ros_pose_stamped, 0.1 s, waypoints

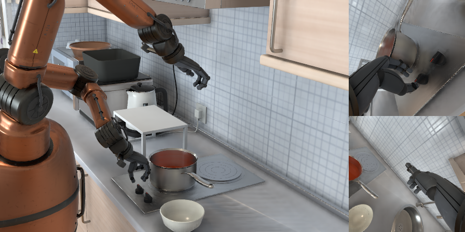R 480 -215 425, 4 0 -100, 100 1 4, 0, tips 55 80 67, 20 68 88, 4 70 93, -11 66 89. L 422 3 61, 1 14 -99, -100 2 0, 24, tips 13 -21 104, 20 -58 105, 5 -57 105, -8 -34 55. Camera -174 -1294 776, 47 82 -32, 87 -49 1
right_pose: {position: {x: 0.4802, y: -0.2155, z: 0.4254}, orientation: {x: 0.702, y: 0.712, z: 0.016, w: 0.013}}
right_gripper: {position: 0.0000}
right_thumb: {thumb_x: 0.0546, thumb_y: 0.0801, thumb_z: 0.0674}
right_index: {index_x: 0.0197, index_y: 0.0678, index_z: 0.0877}
right_middle: {middle_x: 0.0040, middle_y: 0.0705, middle_z: 0.0931}
right_ring: {ring_x: -0.0112, ring_y: 0.0658, ring_z: 0.0892}
left_pose: {position: {x: 0.4221, y: 0.0032, z: 0.0612}, orientation: {x: -0.698, y: 0.713, z: 0.046, w: 0.050}}
left_gripper: {position: 0.0242}
left_thumb: {thumb_x: 0.0130, thumb_y: -0.0208, thumb_z: 0.1043}
left_index: {index_x: 0.0201, index_y: -0.0580, index_z: 0.1053}
left_middle: {middle_x: 0.0054, middle_y: -0.0573, middle_z: 0.1054}
left_ring: {ring_x: -0.0084, ring_y: -0.0341, ring_z: 0.0550}

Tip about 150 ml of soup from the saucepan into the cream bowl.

right_pose: {position: {x: 0.4921, y: -0.2045, z: 0.4024}, orientation: {x: 0.695, y: 0.718, z: 0.031, w: 0.027}}
right_thumb: {thumb_x: 0.0541, thumb_y: 0.0809, thumb_z: 0.0665}
right_index: {index_x: 0.0198, index_y: 0.0683, index_z: 0.0884}
right_middle: {middle_x: 0.0040, middle_y: 0.0703, middle_z: 0.0931}
right_ring: {ring_x: -0.0112, ring_y: 0.0667, ring_z: 0.0897}
left_pose: {position: {x: 0.4193, y: 0.0094, z: 0.0842}, orientation: {x: -0.668, y: 0.741, z: 0.044, w: 0.045}}
left_gripper: {position: 0.0248}
left_thumb: {thumb_x: 0.0130, thumb_y: -0.0205, thumb_z: 0.1045}
left_index: {index_x: 0.0201, index_y: -0.0586, index_z: 0.1053}
left_middle: {middle_x: 0.0054, middle_y: -0.0572, middle_z: 0.1054}
left_ring: {ring_x: -0.0084, ring_y: -0.0338, ring_z: 0.0542}
